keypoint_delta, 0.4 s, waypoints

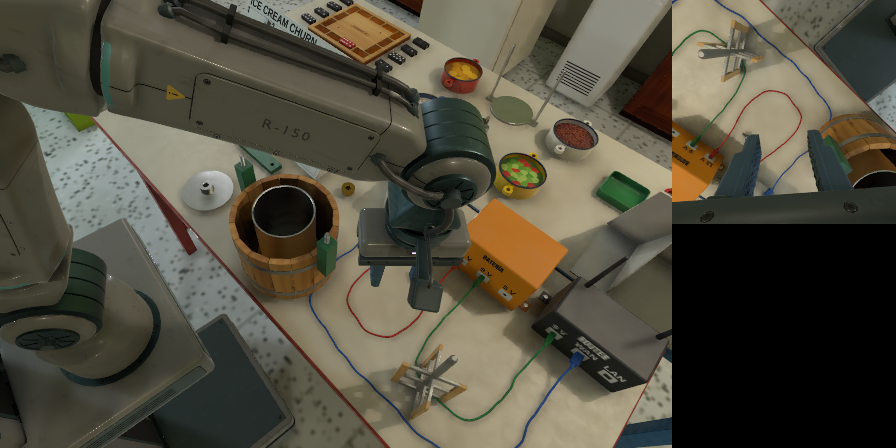R 93 449 214, 0 100 0, -100 0 -1, 40. Base. Camera 786, 3 84 54, 100 -4 0

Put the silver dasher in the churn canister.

R587555425501500495501501501 B500500500
